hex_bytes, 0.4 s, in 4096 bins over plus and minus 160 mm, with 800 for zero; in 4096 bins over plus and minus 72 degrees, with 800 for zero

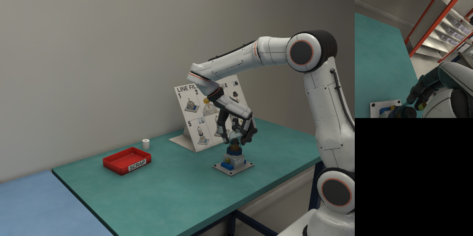R 223 494 1172, 2 100 0, 100 -2 1, 40, tips 23 35 176, 33 98 178, 9 96 177, -14 58 81, -31 58 74. Base. Camera 614, 0 33 94, 100 0 0

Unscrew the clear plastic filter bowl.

8048197FF7FC8272ECCFE80080080080C8007F88008008007F58177F27F48107F4800800800
